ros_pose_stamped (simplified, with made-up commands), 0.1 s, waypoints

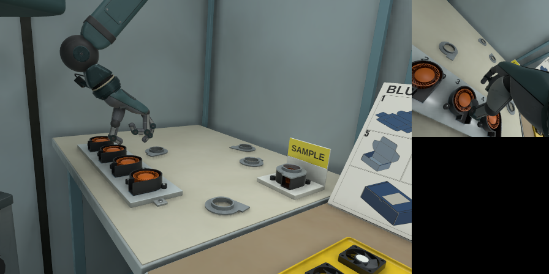R 256 -164 84, -1 -2 -100, 75 -66 0, 30, tips 15 15 113, 16 78 114, 6 43 73. Base. Camera -354 -562 286, 92 31 -24, 33 -94 5
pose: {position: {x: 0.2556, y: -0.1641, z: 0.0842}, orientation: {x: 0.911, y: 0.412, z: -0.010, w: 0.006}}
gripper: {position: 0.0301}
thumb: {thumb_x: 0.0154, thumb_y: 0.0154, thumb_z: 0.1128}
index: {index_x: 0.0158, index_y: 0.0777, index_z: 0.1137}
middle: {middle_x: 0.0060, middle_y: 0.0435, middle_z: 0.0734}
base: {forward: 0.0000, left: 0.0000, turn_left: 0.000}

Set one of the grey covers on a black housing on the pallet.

pose: {position: {x: 0.2555, y: -0.1641, z: 0.0842}, orientation: {x: 0.911, y: 0.412, z: -0.010, w: 0.005}}
gripper: {position: 0.0262}
thumb: {thumb_x: 0.0156, thumb_y: 0.0181, thumb_z: 0.1127}
index: {index_x: 0.0159, index_y: 0.0765, index_z: 0.1124}
middle: {middle_x: 0.0069, middle_y: 0.0435, middle_z: 0.0732}
base: {forward: 0.0000, left: 0.0000, turn_left: -0.001}
